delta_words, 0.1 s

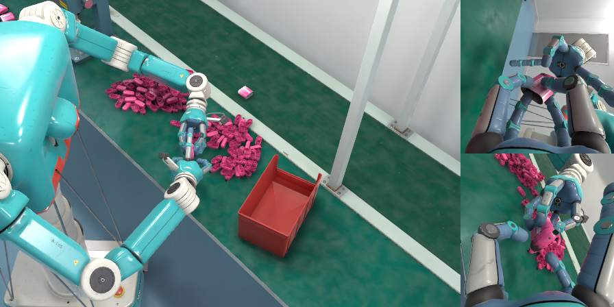R -73 1249 1003, 5 40 92, 100 0 -5, 37, tips 0 -25 111, 96 0 108, 0 25 111, -96 0 109. L -72 1250 1036, -7 26 -96, 70 -67 -23, 21, tips 0 16 121, 17 0 122, 0 -18 122, -18 0 122. Camera 1376, 3 77 63, 100 -3 0

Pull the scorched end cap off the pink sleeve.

R down 3 away 5 tipaway 0t500500501i500500500m500501501r500500500 L right 0 close 15t500473481i465497472m500537470r537500470
